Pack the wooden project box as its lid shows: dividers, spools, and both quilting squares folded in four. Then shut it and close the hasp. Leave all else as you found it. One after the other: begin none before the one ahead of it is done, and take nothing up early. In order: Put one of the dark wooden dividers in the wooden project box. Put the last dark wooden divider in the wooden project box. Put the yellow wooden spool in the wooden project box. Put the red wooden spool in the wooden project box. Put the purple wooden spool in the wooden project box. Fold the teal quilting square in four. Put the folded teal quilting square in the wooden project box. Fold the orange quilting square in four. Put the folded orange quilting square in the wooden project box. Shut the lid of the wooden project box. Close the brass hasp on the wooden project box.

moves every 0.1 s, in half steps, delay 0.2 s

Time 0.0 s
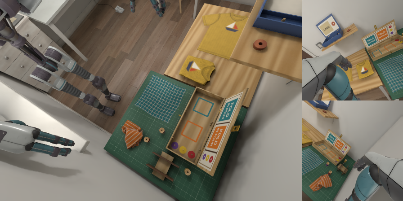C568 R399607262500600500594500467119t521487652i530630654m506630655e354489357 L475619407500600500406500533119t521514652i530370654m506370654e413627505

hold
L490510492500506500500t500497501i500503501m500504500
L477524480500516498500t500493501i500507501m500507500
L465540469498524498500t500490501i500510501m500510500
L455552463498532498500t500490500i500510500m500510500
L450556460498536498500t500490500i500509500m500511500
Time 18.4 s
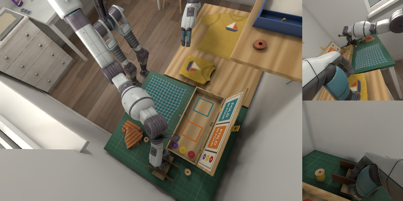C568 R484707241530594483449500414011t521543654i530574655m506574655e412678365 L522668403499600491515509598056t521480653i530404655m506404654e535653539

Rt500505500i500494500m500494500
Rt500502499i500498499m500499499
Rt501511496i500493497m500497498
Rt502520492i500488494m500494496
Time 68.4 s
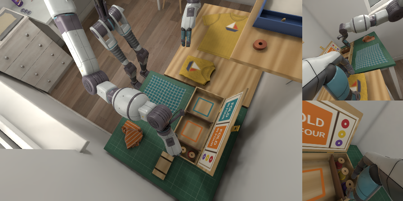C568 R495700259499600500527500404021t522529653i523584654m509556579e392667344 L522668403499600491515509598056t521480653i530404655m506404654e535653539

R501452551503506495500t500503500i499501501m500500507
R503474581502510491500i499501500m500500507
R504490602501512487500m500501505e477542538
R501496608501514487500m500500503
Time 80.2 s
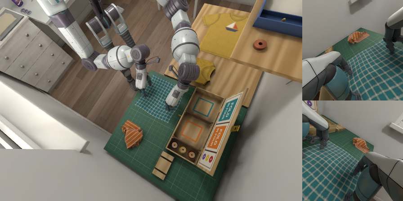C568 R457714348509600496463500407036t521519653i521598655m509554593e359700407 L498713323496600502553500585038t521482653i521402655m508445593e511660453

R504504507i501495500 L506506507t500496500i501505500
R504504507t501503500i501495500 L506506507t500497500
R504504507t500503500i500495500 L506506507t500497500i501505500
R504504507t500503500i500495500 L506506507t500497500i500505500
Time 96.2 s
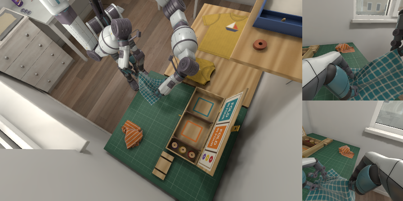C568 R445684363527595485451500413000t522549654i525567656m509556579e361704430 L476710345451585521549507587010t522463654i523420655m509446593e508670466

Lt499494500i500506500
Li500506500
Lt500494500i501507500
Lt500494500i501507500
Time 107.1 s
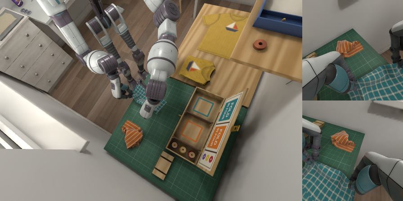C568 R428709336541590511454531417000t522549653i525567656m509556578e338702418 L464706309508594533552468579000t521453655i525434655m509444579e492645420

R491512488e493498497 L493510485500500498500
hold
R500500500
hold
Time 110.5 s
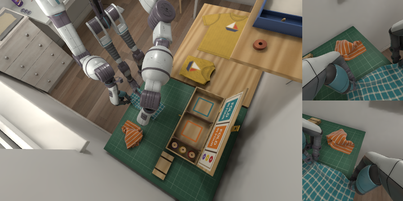C568 R426712330543589514454534418000t521549653i525567656m509556578e337702417 L462710306509593534549466580000t521453655i525434655m509444579e492639417

L507508515500496502500e514508515
hold
hold
hold
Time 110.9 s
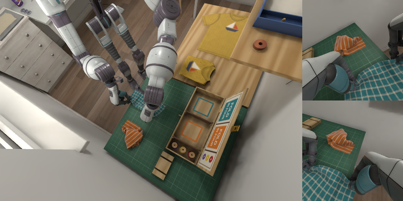C568 R426712331543589513454534418000t521549653i525567656m509556578e337701417 L464711310507594535546466582000t521453655i525434655m509444579e496640420

hold
hold
L502498500
hold
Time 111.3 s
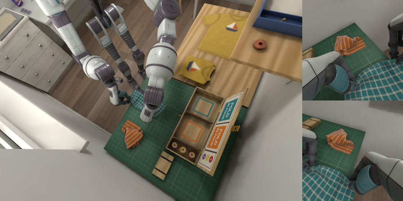C568 R426712331543589513454534418000t521549653i525567656m509556578e337701417 L464711310507593535546466582000t521453655i525434655m509444579e496640420

L502500500
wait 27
Rt502518493i503479492m500499502 Lt502487496i502509497m500500502
Rt501500498i499502499m500498508 L500498500t501502498i499494500m500500507
Rt500485500i497513499m500499508 Lt501514499i499489499m500503511
Rt500481500i496521500m500498510 Lt500516499i497481500m500502510
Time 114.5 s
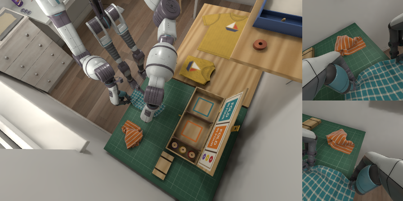C568 R426712331543589513454534418000t521549653i526567656m509555580e337701417 L465711310507593535546466582000t521454655i525434655m509444580e496640420

Rt500482501i498518500m500500507 Li498482499m500500507
Rt500492500i499508499m500499504 Lt500506500m500500503
Rt500498500i500500499m500501502 Lt500501500i499496500m500499502
Li500499500
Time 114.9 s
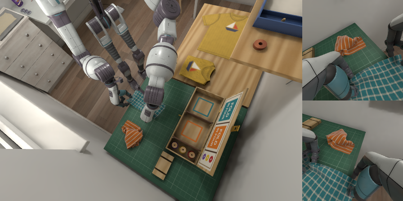C568 R426712331543589513454534418019t521531653i522586655m509554591e337701417 L465711310507593535546466582018t521469653i523416655m509446592e496640420

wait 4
R500498500
R500496500 L500498498
R500480500496500501500 L500482498497500503500
R500460502491500504500 L500462500491500504500
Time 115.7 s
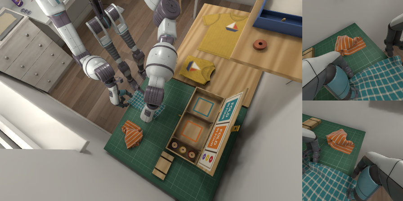C568 R426712331543589513454534418020t521530653i523586655m509554593e337701417 L465711310507593535546466582020t521470653i523414655m509446593e496640420

R506440511482498510500 L509444512481496508500
R515432521474496514500 L519436529474494514500
R524438534472492514500e496494470 L532440544473492516500
R529448539472490514500 L536448554473490516500
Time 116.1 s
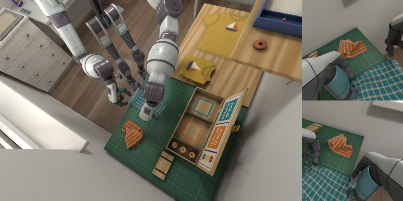C568 R426702331538592505454524415020t521530653i523586655m509554593e337701413 L465702310503597526546476586020t521470653i523414655m509446593e506642429

R523462532476490513500 L531464547476492513500
R517472523484492510500 L522474534482494510500e540516569
R509486512491496504500 L510486518491496506500
hold
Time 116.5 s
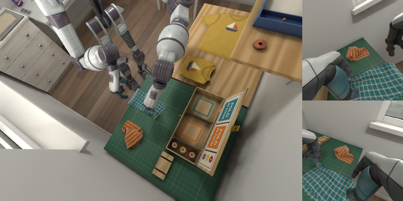C568 R431692338529595489458503409020t521530653i523586655m509554593e337700409 L471692319493600507542497591020t521470653i523414655m509446593e518647448

L500502500500500502500
L500500498
hold
hold
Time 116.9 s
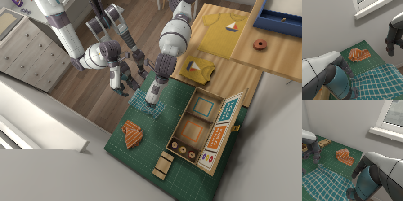C568 R432691339528595487459500409020t521530653i523586655m509554593e336700408 L472691320491599504541500591020t521470653i523414655m509446593e519647450

hold
L498502500
hold
hold
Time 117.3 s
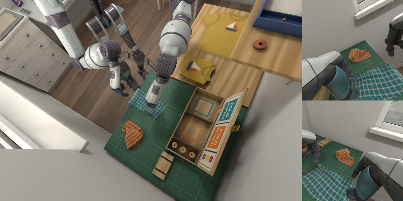C568 R432691339529595487459500409020t521530653i523586655m509554593e337700408 L472691320490599504541500591020t521470653i523414655m509446593e519647450

hold
R493504497494488499500t500497500i500503500 L492502518493488506500t500502500i499499500
R488508492487474497500t500494500i499507500 L485504536488478509500t500505500i499495500
R482512494483466496500t500492500i499508500 L480508549484472512500t500509500i499492500
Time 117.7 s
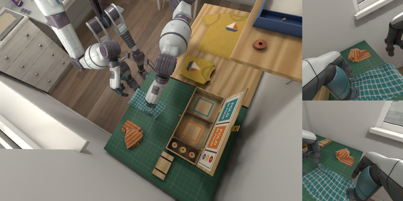C568 R432691338529595487462499408020t521529653i523586655m509554593e334699408 L471691321489599502538502592020t521470653i522414655m509446593e519649452

R482508494482466494500e390470495 L478502550480470512500
R482510492482466492500 L478506550481468514500
R483512489482464492500 L478508550483468514500
R483514489482464494500 L478508548483470514500
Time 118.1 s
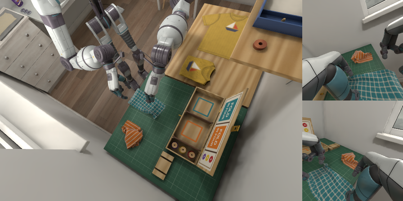C568 R428694336537591483488486402032t521522653i522594655m509554593e313694408 L466692332481597484513518597032t521478653i521406655m509446593e520660470

R483512489482464494500 L476508548482470512500
R483512489482464492500e398438483 L476508550482470512500
R484512491482464492500e404432482 L476510550482468512500
R483512489482466492500e412432482 L475510546482468512500
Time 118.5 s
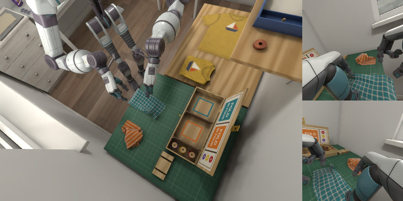C568 R426696334543588482510475404032t521522653i522594655m509554593e292683405 L462693340477593470493529595033t521479653i521406655m509446593e512674487

R484514491482466492500 L472510543482468510500
R484520493481464490500 L469518537481468506500
R487520495481464488500 L468520532480468500500
R489522494483466487500 L464524524481468496500e357566558
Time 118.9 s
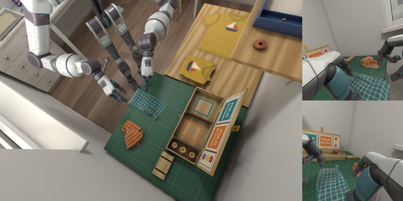C568 R423699333552584482532462413032t521522653i522594655m509554593e276669401 L457695349479586453469540587033t521479653i521406655m509446593e493689504

R491526496483468487500 L461528519482468494500
R493528497483468485500 L457532511482468492500
R496532501482466483500 L457536507481466488500e321540533
R496532501484468483500 L453538502482466483500e333524522
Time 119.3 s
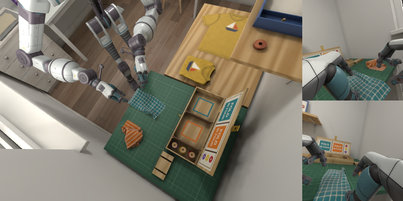C568 R422703332563577486547448429032t521522653i522594655m509554593e269662400 L450700352493579439453551572033t521479653i521406655m509446593e462701514

R497534503486470485500 L454538498484468483500e331512514
R498532502484470485500 L456538497484468483500e349502504
R500534502484470485500 L454542498484468483500e401498495
R502532500484470483500 L456540495484470483500e450498478
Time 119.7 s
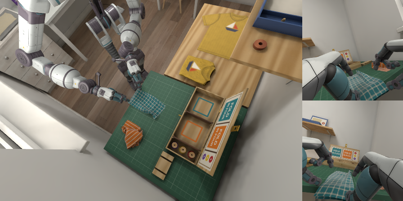C568 R421710333573568493555435448032t521522653i522594655m509554593e270663400 L442707352516571431445564553033t521479653i521406655m509446593e430704518

R505534497486470485500 L459540490484470483500e480500463
R519532492489476488500 L481538486487476486500e515504456
R533526483494486493500 L508530480492486493500e532504458
R539520479 L530524479
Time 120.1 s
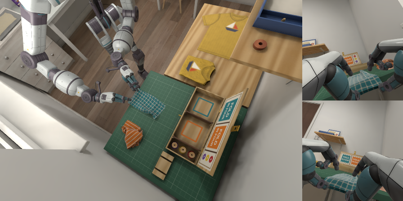C568 R423716333581559501556424467032t521522653i522594655m509554593e277668397 L436715351538559429444576533033t521479653i521406655m509446593e425704511

R535514480 L533518483
R522510489 L522510489
L509504496500500500500
hold
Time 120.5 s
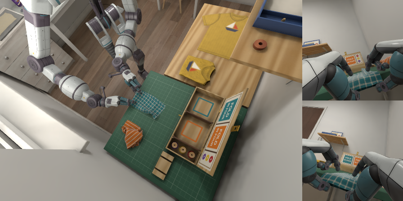C568 R430719329581558503556423468032t521522653i522594655m509554593e284672393 L442719347540559429444576532033t521479653i521406655m509446593e430705507

hold
hold
R502500498 L502500498t500499500i500501500
R503500497t500497500i500503500 L502500498t500502500i500497500
